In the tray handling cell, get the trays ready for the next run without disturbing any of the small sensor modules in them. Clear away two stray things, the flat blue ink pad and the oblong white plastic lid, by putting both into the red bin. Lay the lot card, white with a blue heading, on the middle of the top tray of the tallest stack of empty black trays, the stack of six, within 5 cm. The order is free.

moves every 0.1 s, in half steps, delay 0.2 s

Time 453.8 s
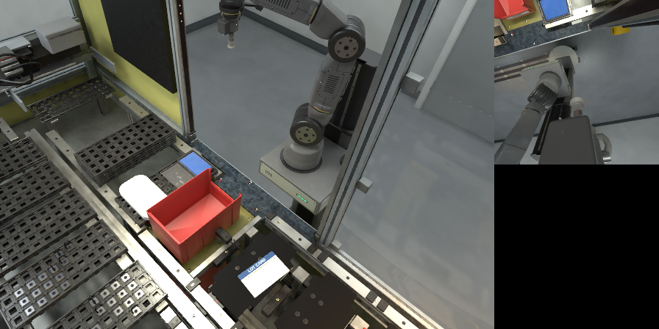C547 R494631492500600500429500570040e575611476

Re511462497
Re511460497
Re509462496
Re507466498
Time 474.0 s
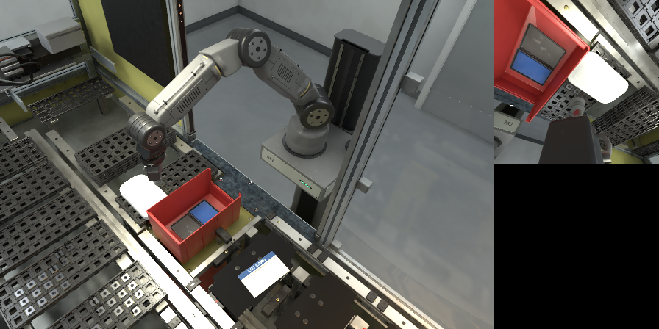C547 R443692409501600500402501479040e503619466

R461512521499466502500
R462520519499466502500
R471530514500466500500
R479538509500468500500
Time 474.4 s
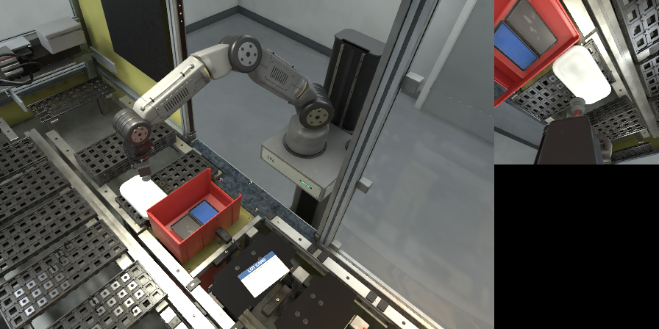C547 R433695413500600500413500451040e498625467

R490540504499470502500
R499540502499472502500
R502538501500480500500
R500534500500490500500
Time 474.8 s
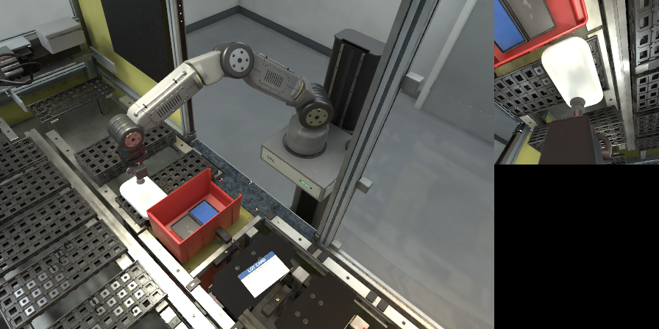C547 R430703415500600500425500434040e495629468

R502530501
R502522501
R502518501500500500500
R500516500
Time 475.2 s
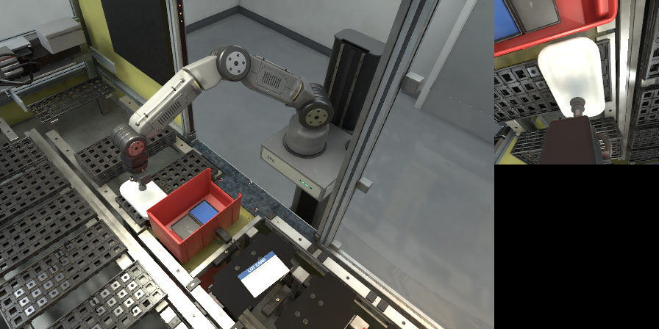C547 R430710415500600500430500429040e493632468

R500510500
hold
hold
R500502500500500500460
